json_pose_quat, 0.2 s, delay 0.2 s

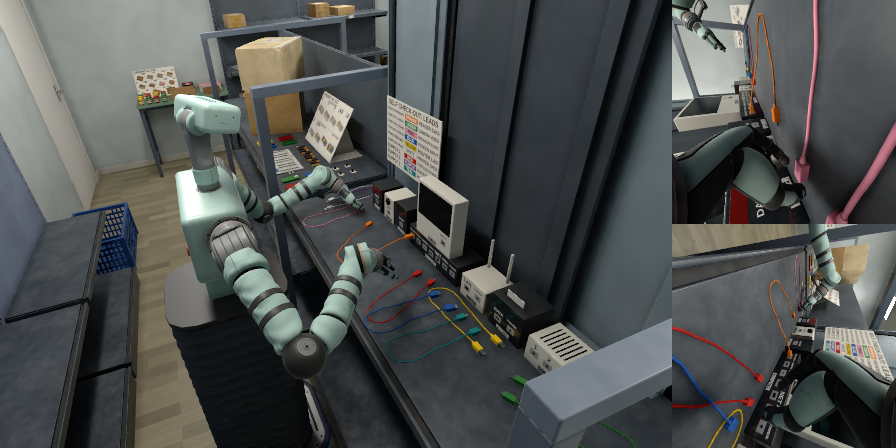R 436 -257 118, 67 -18 -72, 25 97 0, 14, tips 13 21 104, 13 58 106, 6 36 62. L 569 283 25, 70 5 -71, -7 100 0, 17, tips 13 -18 104, 13 -60 105, 5 -37 62. Base. Camera -10 -1087 882, 27 80 -53, 93 -36 -7
{"right": {"position": [0.436, -0.257, 0.118], "rotation": [0.372, 0.116, 0.920, -0.049], "gripper": 0.014, "thumb": [0.013, 0.021, 0.104], "index": [0.013, 0.058, 0.106], "middle": [0.006, 0.036, 0.062]}, "left": {"position": [0.569, 0.283, 0.025], "rotation": [0.380, -0.034, 0.924, 0.015], "gripper": 0.017, "thumb": [0.013, -0.018, 0.104], "index": [0.013, -0.060, 0.105], "middle": [0.005, -0.037, 0.062]}, "base": [0.000, 0.000, 0.000]}

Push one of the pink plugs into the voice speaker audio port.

{"right": {"thumb": [0.013, 0.020, 0.104], "index": [0.013, 0.058, 0.105], "middle": [0.005, 0.037, 0.062]}, "left": {"position": [0.569, 0.282, 0.011], "rotation": [0.380, -0.034, 0.924, 0.016], "gripper": 0.018, "thumb": [0.013, -0.018, 0.105], "index": [0.013, -0.060, 0.106]}}
